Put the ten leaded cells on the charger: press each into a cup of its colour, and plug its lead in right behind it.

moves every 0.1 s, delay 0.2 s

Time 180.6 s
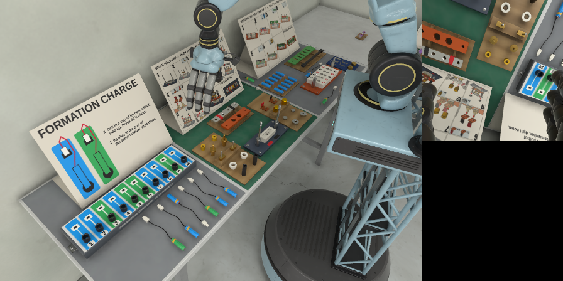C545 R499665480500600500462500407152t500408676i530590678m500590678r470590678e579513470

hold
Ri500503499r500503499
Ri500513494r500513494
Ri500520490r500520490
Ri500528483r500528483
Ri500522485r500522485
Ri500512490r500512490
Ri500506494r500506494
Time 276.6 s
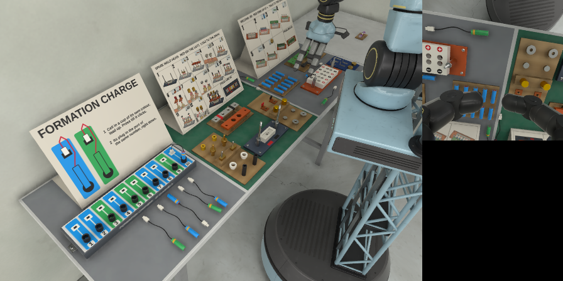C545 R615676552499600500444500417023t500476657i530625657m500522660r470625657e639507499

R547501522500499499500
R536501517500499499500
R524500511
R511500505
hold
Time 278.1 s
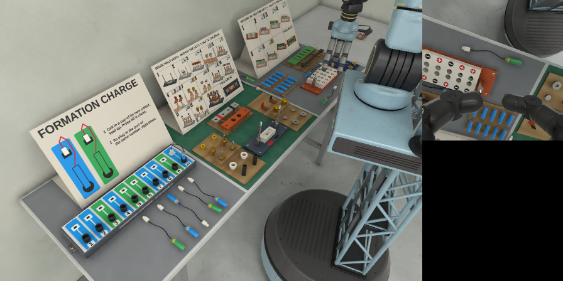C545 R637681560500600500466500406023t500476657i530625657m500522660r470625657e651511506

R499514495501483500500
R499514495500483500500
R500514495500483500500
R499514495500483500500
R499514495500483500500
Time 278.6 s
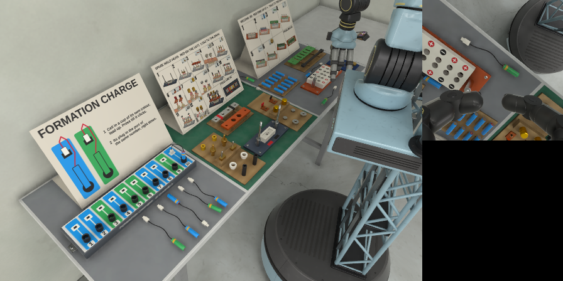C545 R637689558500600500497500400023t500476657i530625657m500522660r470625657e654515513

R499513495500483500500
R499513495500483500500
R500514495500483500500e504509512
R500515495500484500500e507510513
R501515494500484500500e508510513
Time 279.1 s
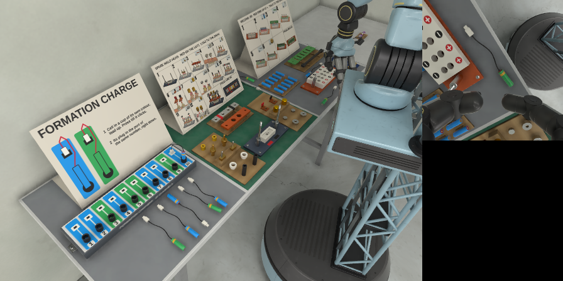C545 R636696555500600500530500404023t500476657i530625657m500522660r470625657e656519519

R500514494500483500500e503509513
R499514494500483500500e502509513
R499513495500483500500e502509513
R500513495500483500500e499509513
R500514495501483500500e494509514
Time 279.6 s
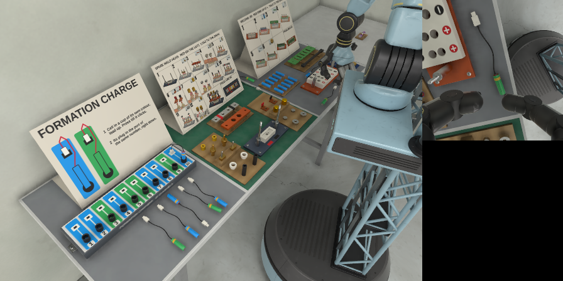C545 R636704552500600500558500419023t500476657i530625657m500522660r470625657e659525527

R499514494501484500500e494510514
R499514494500485500500e496510514
R500515496500488500500e491511516
R500517498500491499500e485512518
R500519498500495499500e493516519
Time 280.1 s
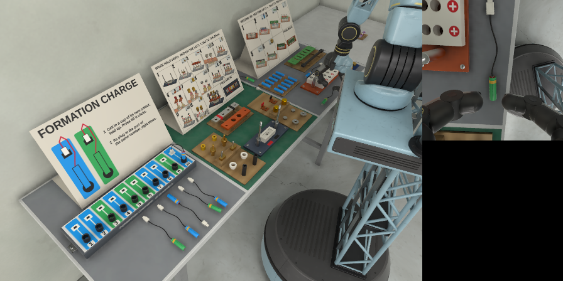C545 R636712550499600500579501438023t500476657i530625657m500522660r470625657e656530535

R500520498500498500500
R501517499
R500511501
R500505501
hold
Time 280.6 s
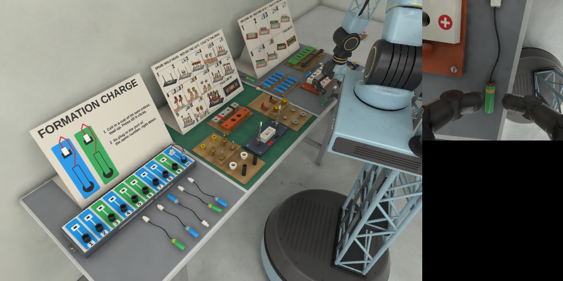C545 R636721549500600500582500442023t500476657i530625657m500522660r470625657e659539543

R500500500
hold
hold
R500503500
R500508501
R500510502500501500500
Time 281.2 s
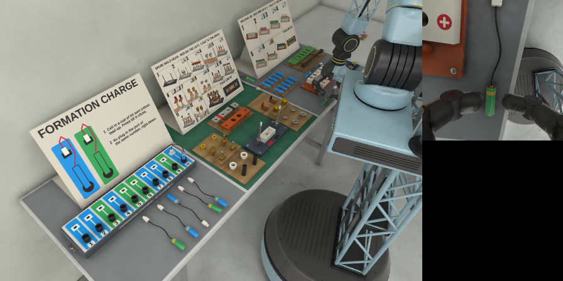C545 R636722549500600500582500442023t500476657i530625657m500522660r470625657e660540544

R499509501
R499507500
R500505500
R500503500
hold
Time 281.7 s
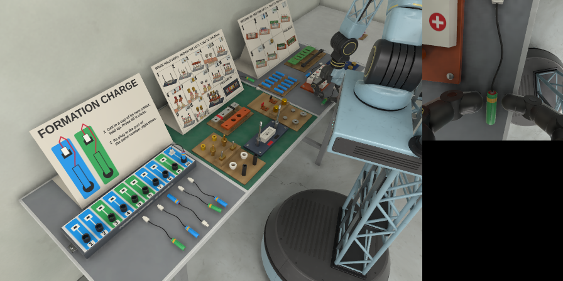C545 R636726550500600500581500442023t500476657i530625657m500522660r470625657e664545547

hold
Rt500502500m500499500
Rt500506500m500495500
hold
Rm500495500
Rt500503500m500495500
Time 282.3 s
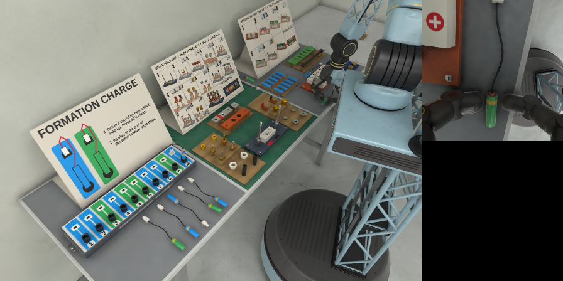C545 R636727550500600500581500442017t500479657i530625657m500519660r470625657e665546547

Rt500503500m500495500
Rt500503500m500495500
Rt500504500m500495500
Rt500500499m500499499
Rt500501498i500496504m500496497r500498502
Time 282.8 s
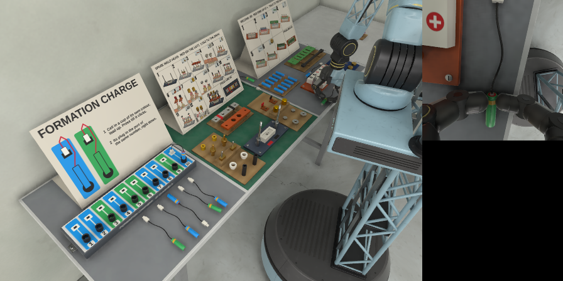C545 R636727550500600500581500442006t500483658i530625657m500513661r470625657e665546547

Ri500493506r500493506
Rt500503499i500493506m500495498r500492507
Ri500492506r500492507
Ri500492506r500493506
Ri500492506
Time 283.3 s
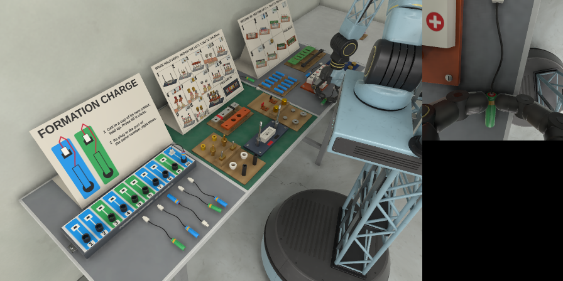C545 R636727550500600500581500442006t500483658i530617663m500513660r470617663e665546547

Ri500492505r500496503
R500497500
R500493500i500496503
R500491499i500494503m500495497
R501491499
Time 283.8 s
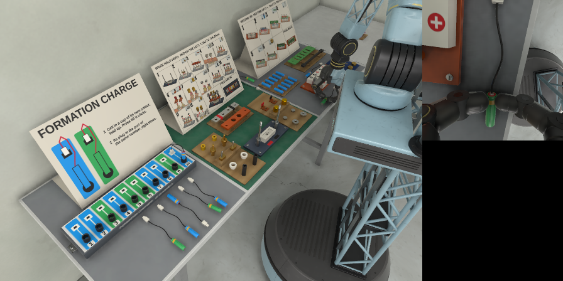C545 R636725550500600500581500442006t500483658i530607670m500513660r470611668e663544546

R501491500i500499500
R500491500i500498501
R500494500
hold
hold
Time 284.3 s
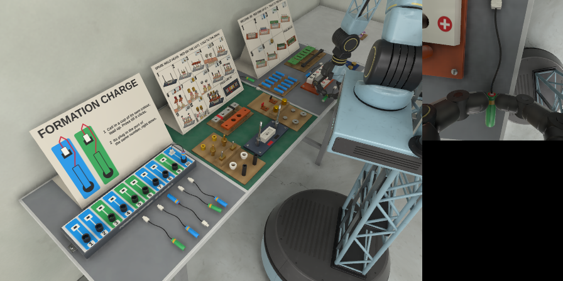C545 R636721550500600500581500442006t500483658i530602673m500513660r470611668e658538543

hold
hold
R499492500500500498500e484490494
R499483500499500497500e477482487
R497477500499500496500e488479481
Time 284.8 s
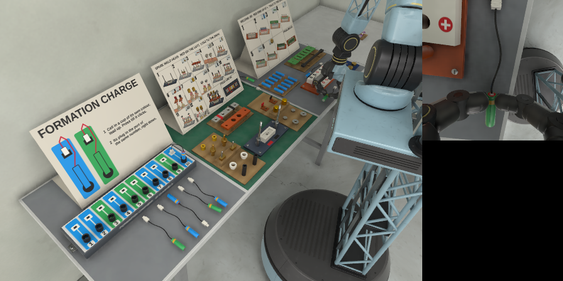C545 R636720550501600500581499442006t500483658i530601674m500513660r470611668e655537542

R498476500499500496500e506482479
R498475499499500496500e511484479
R496474499499500495500e508483478
R492466499498499492500
R488458498498498490500
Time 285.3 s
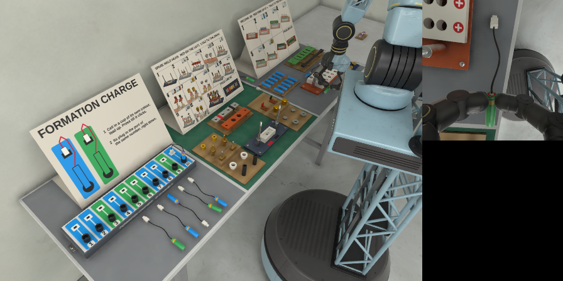C545 R635707550509600499581492441006t500483658i530601674m500513660r470611668e655527531

R480455497498497488500
R473457496498496487500
R466462496498495487500
R463466495499493487500
R459470493501492488500
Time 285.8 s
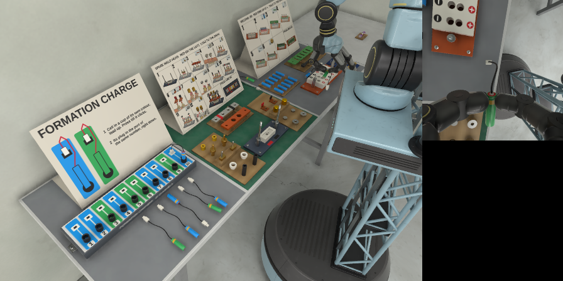C545 R624684548530595497580473447006t500483658i530601674m500513660r470611668e643515516

R456474489503491489500
R455480485505490492500
R454486481507489494500
R454490478509488495500e468500494
R454493477509487496500
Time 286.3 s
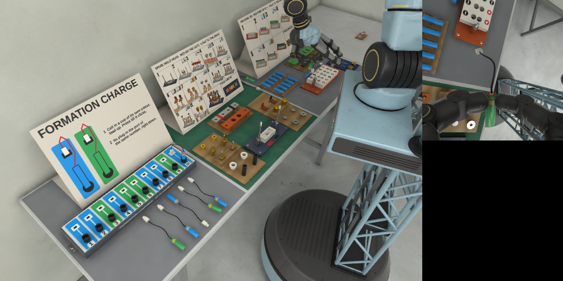C545 R601671541545589510583462459006t500483658i530601674m500513660r470611668e625512509

R455494475509487497500
R456494472509487498500
R457495470509487498500
R458496470509487499500
R459498471509487499500e464509497
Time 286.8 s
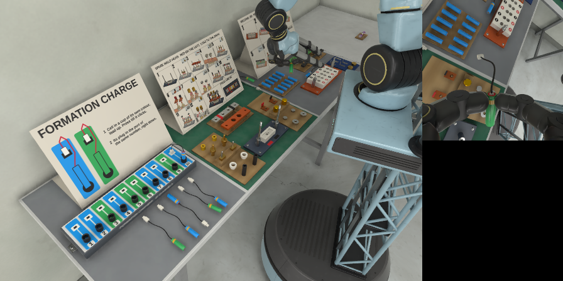C545 R577668528545582536589463473006t500483658i530601674m500513660r470611668e607513506

R461498472509487500500e464511497
R461497471509487501500
R460496469509487501500
R460497468510487501500
R461499468510488502500
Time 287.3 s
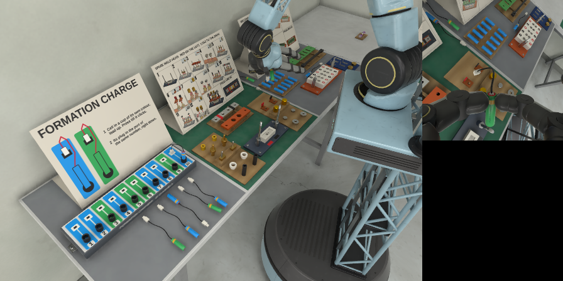C545 R555666513534573559593466489006t500483658i530601674m500513660r470611668e587518502

R462500467510488503500e458517486
R463500466510488503500
R463501467510488503500
R463500467510489504500
R464501466509489505500e463520475
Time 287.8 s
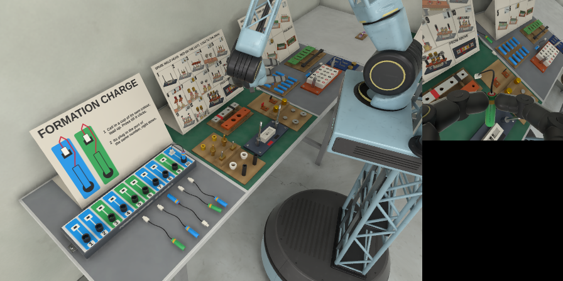C545 R534665496516562577596471504006t500483658i530601674m500513660r470611668e565527493

R465502466509489505500e464522474
R466504466509489505500e464523471
R466505465509490506500e466525468
R466506464509490507500e468526467
R467507465509490506500e470526465
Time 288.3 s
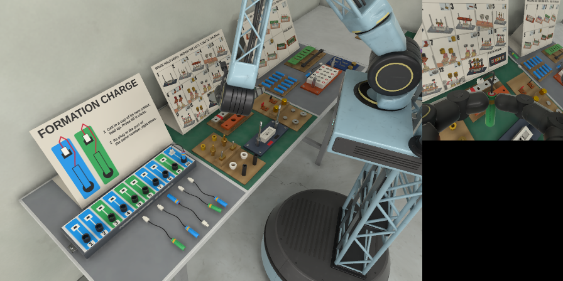C545 R514666477495548587596477518006t500483658i530601674m500513660r470611668e545539478

R467508465509490506500e472527464
R467509464508490507500e474528463
R466511465508490508500e476530463
R465511466508491508500e478531463
R465513466508491509500e480533463
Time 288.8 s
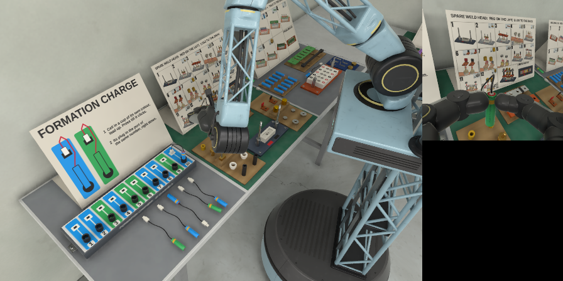C545 R495670459475532591594485531006t500483658i530601674m500513660r470611668e531553460

R466515466509490509500e482535461
R468520468509490510500e482539460
R470525471509490511500e483544461
R475534479508492511500e484549466
R481542488507494509500e485552471
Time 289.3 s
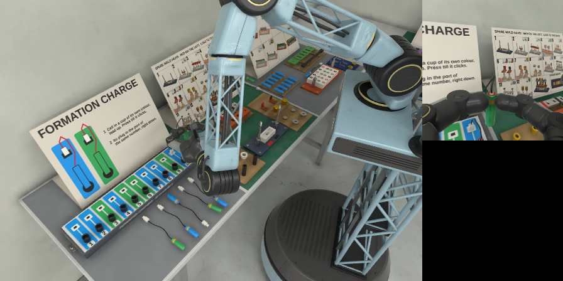C545 R477679441457512590590494544006t500483658i530601674m500513660r470611668e521573439

R488538495505495506500e492539473
R494527499503497504500e499522474
R499513501e502508483
R500504501
hold
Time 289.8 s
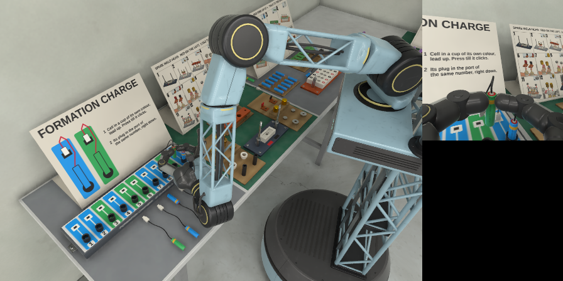C545 R471695437451499587587500549006t500483658i530601674m500513660r470611668e517591425

hold
hold
hold
hold
hold
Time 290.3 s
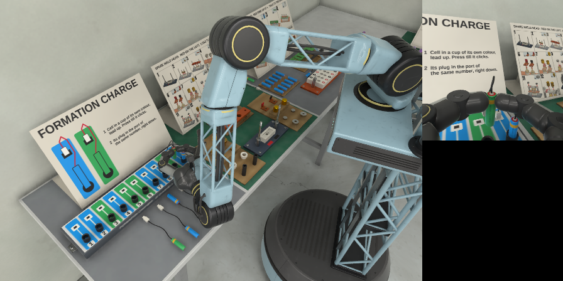C545 R471695437451500587587500549006t500483658i530601674m500513660r470611668e517591425

hold
hold
R500502501500497500500e502497496
R499504501500494500500e504495490
R500507501500491500500e506494483
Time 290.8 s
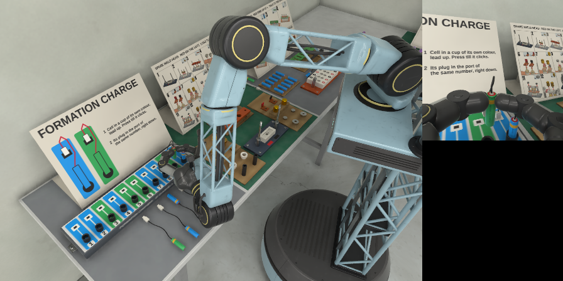C545 R471695437450500586586500550006t500483658i530601674m500513660r470611668e517590425

R500510502500489500500e508495479
R500512502500489500500e507498481
R499512502499491500500e505501485
R499511501499495499500e503503487
R501511500500498499500e503505487
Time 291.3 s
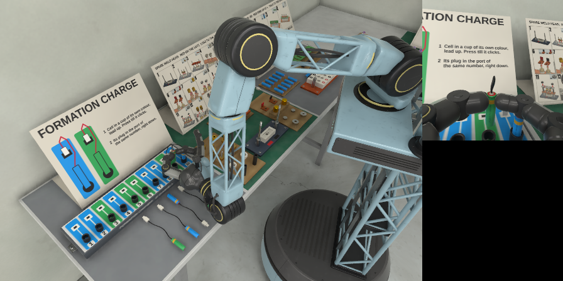C545 R470701438435499576576501565006t500483658i530601674m500513660r470611668e521589415

R501508500e504505487
R500505500e504502488
Re503499493
hold
hold
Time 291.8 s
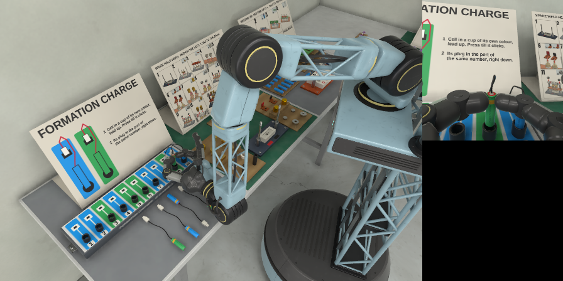C545 R470704438434500575575500566006t500483658i530601674m500513660r470611668e522591409

hold
R501503500
R501506500
R501507500
R500506500
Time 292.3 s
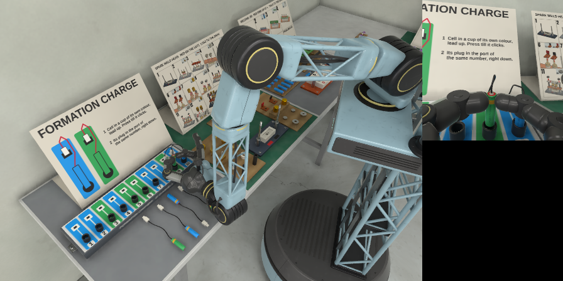C545 R470706438434500575575500566006t500483658i530601674m500513660r470611668e522592409

hold
hold
hold
hold
Rt500505497i500501499m500491495
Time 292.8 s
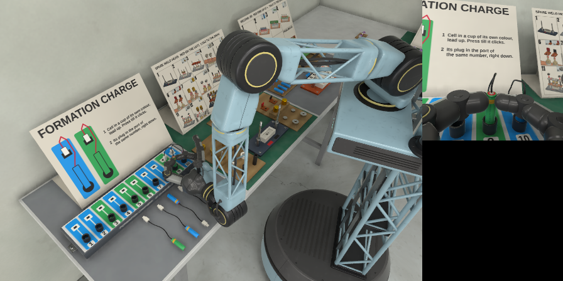C545 R470707438434500575575500566006t500483658i530601674m500513660r470611668e522594408

R501502501t500508496i500500499m500486493
R501504501t500509495i500498501m500485492r500499501
R501505500i500496502r500498501
R500504500i500496502
R500504501i500496502r500498501
R500505501r500495503
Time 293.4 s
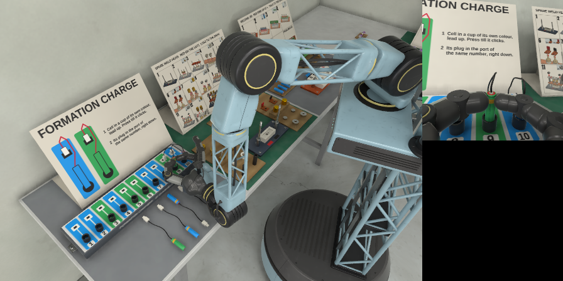C545 R470708438434500575575500566006t500483658i530598674m500512661r470609669e522595408

R500506500
R500506500r500495503
hold
Ri500499500r500497501
hold
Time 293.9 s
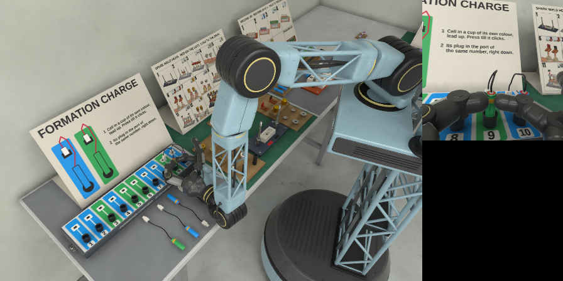C545 R470710438434500575575500566006t500483658i530595676m500512661r470604672e521597408

Rr500497501
Rr500495502
hold
R500503501r500495502
hold
R500504501
hold
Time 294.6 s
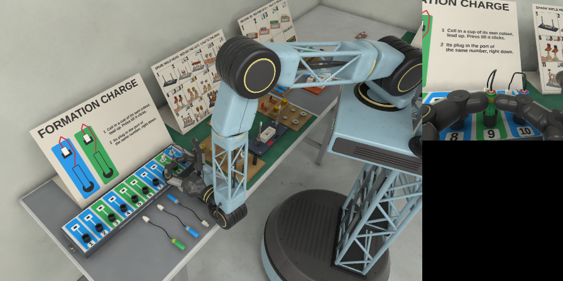C545 R470710438434500575575500566005t500483658i530594676m500512660r470595676e521597407

hold
hold
Rt500511493i500501500m500484490
Rt500513492m500481488
Rm500480487
Rt500514492m500479487
Ri500499500
R499503501
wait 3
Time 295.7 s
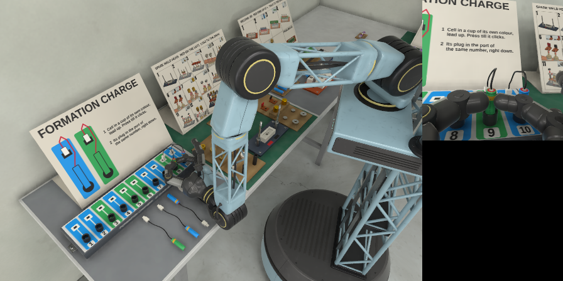C545 R470711438434500575575500566005t500483658i530594676m500512661r470595676e521597407

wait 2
R499502501
R499501501
R499499501
R500498501
hold
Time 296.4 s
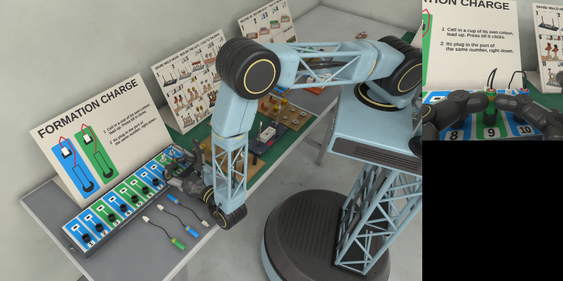C545 R470711438434500575575500566005t500483658i530594676m500512661r470595676e521597407

hold
Rt500507496m500489494
R500499502t500500499m500499500
Rt500499500m500501500
Rt500499500
Rt500499500m500502500
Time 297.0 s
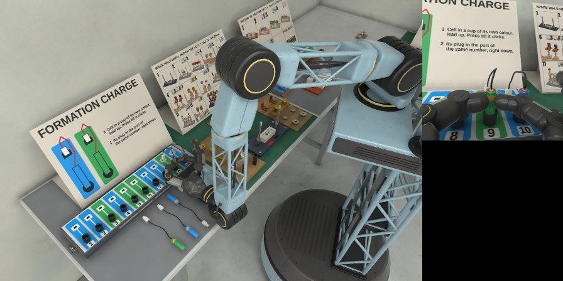C545 R470711438434500575575500566005t500483658i530594676m500511661r470595676e521597407

Rt500498500i500502499m500502500r500502499
Rt500494500i500504498m500506500r500504498
Rt500491500i500517491m500509500r500515492
R500500500i500520489r500517491
Rt500497500i500516490r500516490
Rt500501500i500515490r500515490
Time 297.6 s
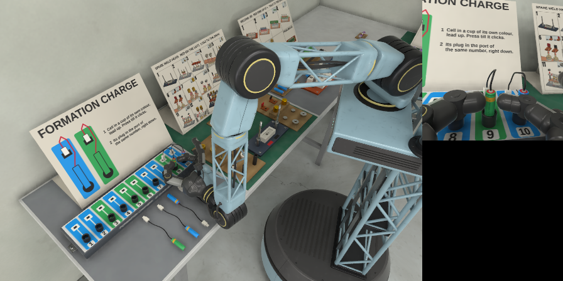C545 R470710438434500575575500566019t500476658i530604671m500519661r470604672e521597408

Ri500511492m500500499r500512491
R500500500r500509493
Ri500503497
Ri500501499
hold
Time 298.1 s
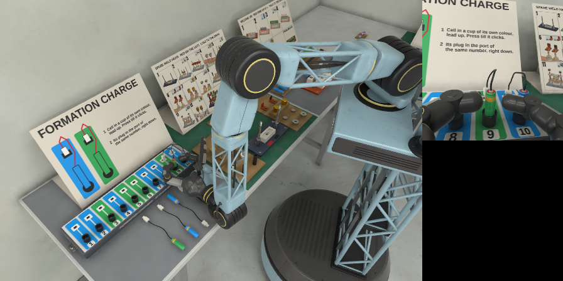C545 R470710438434500575575500566022t500476658i530623658m500521660r470624658e521597407

R501499499
R505496496e500497501
R509491491499501500500e502492500
R510486489496504501500e504485501
R507482489493508502500e504480504
R503481492490511503500e502478510
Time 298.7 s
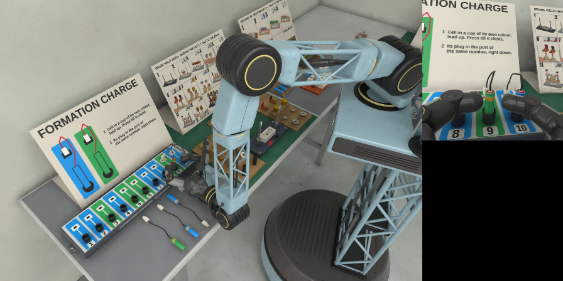C545 R473707435435502576576502565022t500476658i530625657m500521660r470624657e522593408

R500481495488513504500e501477514
R499481497488514505500e501479516
R498481497488514505500
R497481497488513505500
R497480497488513505500
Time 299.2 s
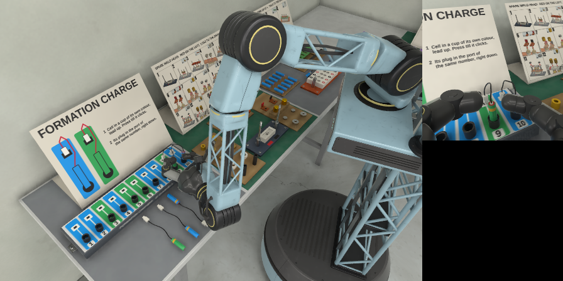C545 R474697432454514587588519544022t500476658i530624657m500521660r470624657e523581415

R498481498488514506500
R498484499489514506500
R498487500489514506500
R499490500489514506500e500490518
R499492500489514506500
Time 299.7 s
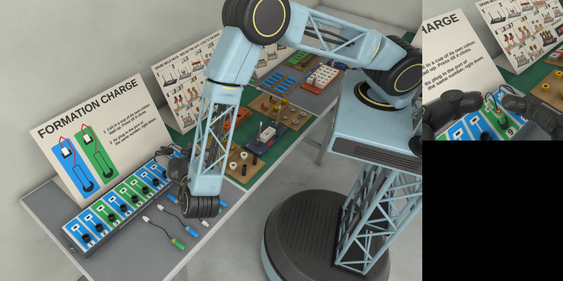C545 R473689431474530592592536515022t500476658i530624657m500521660r470624657e525572422

R498494501489513507500
R497495502490513507500
R496496503490514507500
R495497504490514507500
R494496505490514507500
